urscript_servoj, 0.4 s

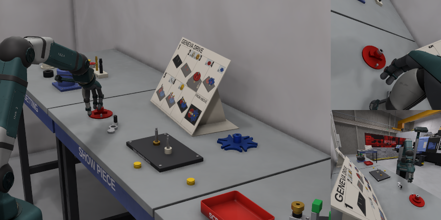R joints -4 23 92 26 0, 682 64 77, 3 0 -100, 100 8 3, 44, tips 15 18 125, 24 77 125, 6 76 125. Torso joints 477. Base. Camera -946 -972 762, 85 39 -34, 41 -91 -1
servoj([-0.0781, 0.4046, 1.6028, 0.4574, 0.0035])
rq_move(139)
set_thumb([0.015, 0.018, 0.125])
set_index([0.024, 0.077, 0.125])
set_middle([0.006, 0.076, 0.125])
set_torso([0.477])
set_base([0.000, 0.000, 0.0000])

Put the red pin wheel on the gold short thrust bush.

servoj([-0.0782, 0.4015, 1.6061, 0.4558, 0.0038])
rq_move(138)
set_base([0.069, 0.005, 0.1546])
